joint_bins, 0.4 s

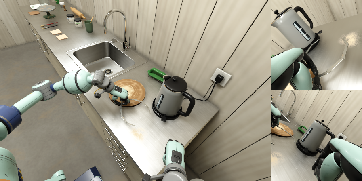R joints 95 61 -90 117 -118 40 -139, 586 -168 120, 30 23 -92, 80 46 38, 0, tips 21 44 81, 18 48 124, 6 44 74, -10 40 66. L joints 64 44 -51 100 68 -72 7, 605 179 45, 4 -3 -100, -78 62 -5, 0, tips 17 -36 107, 19 -54 109, 6 -45 63, -11 -43 56. Torso joints 351. Camera 326 -222 697, 47 49 -73, 77 -64 6

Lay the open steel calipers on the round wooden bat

128 128 128 128 128 128 128 0 128 128 128 128 128 128 128 128 128 128 128 128 133 135 131 85 152 136 79 1 128 128 128 128 128 128 128 128 128 128 128 128 128
